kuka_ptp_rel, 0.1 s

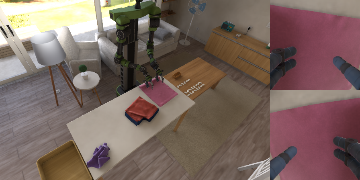R joints -24 -17 109 -43 -37 -133, 482 -132 851, 43 -1 -90, -90 4 -43, 62, tips 0 -40 146, 12 39 147, -12 39 146. L joints -33 -14 106 -48 -42 -125, 480 48 851, 43 0 -90, 90 0 43, 62, tips 0 40 146, 12 -39 146, -12 -39 146. Torso joints 672. Base. Camera 1259 -1083 2140, -49 45 -75, 63 78 5

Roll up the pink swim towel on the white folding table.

R: PTP_REL {A1 -0.69, A2 -1.06, A3 1.57, A4 -0.30, A5 -0.83, A6 0.31}
R: GRIP(61.6)
L: PTP_REL {A1 -0.77, A2 -0.93, A3 1.57, A4 -0.19, A5 -1.00, A6 0.15}
L: GRIP(62.1)
L: SET_index({index_x 0.0, index_y 0.2, index_z 1.2})
